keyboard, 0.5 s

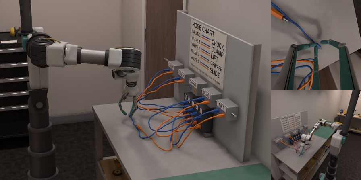R -22 992 2321, -2 96 29, -55 -25 80, 14, tips 0 -7 200, 23 13 199, -5 4 200. Base. Camera 1025, 0 34 94, 100 -1 0

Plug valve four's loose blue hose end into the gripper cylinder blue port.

> d3 w1 x1
